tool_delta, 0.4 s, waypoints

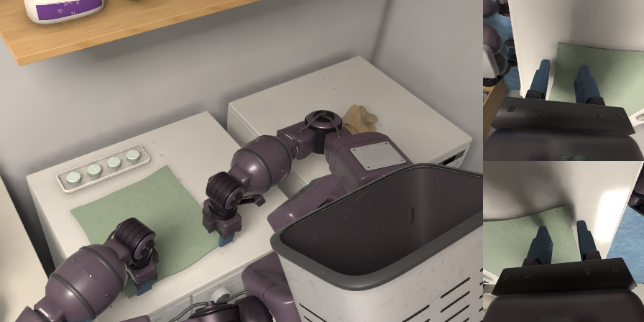R 4 1087 847, -4 100 5, 59 7 -80, 40. L -184 1089 703, -5 100 5, -60 -7 80, 41. Camera 1123, 4 70 72, 100 -5 0

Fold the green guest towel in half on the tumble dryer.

R500501520500500500500 L500499518
